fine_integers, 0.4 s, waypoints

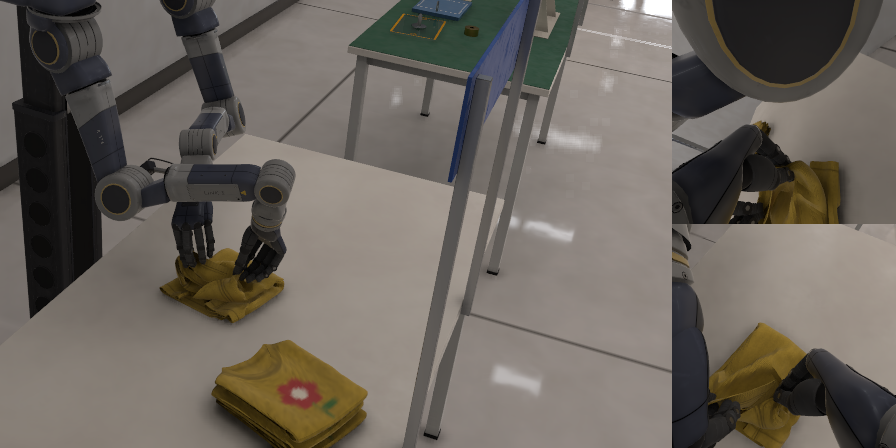R 437 -154 66, -30 -42 -86, 6 89 -46, 0, tips 17 44 125, 18 51 125, 4 50 127, -12 47 121, -28 49 109. L 346 -198 83, 24 -16 -96, -31 92 -23, 0, tips 15 -41 126, 20 -51 126, 6 -50 127, -13 -47 122, -28 -49 109. Base. Camera 1102 -1484 1051, -29 82 -50, 91 39 11
43716,-15399,6558,-1893,-27784,6607,0,1693,4394,12473,1756,5070,12544,418,5045,12707,-1242,4713,12147,-2806,4922,10896,34612,-19808,8293,-4993,28727,-2998,0,1471,-4052,12586,2013,-5150,12595,643,-4967,12682,-1285,-4676,12196,-2809,-4905,10909,0,0,0

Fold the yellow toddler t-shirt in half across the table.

44617,-16054,7602,-2104,-28224,4780,0,1862,7014,11277,1909,3620,11944,500,3988,12156,-1242,4706,12148,-2796,4918,10897,34592,-19816,8318,-4987,28728,-2991,0,1853,-7206,11239,1946,-3274,11765,517,-3896,12120,-1284,-4670,12196,-2785,-4980,10912,21,0,0
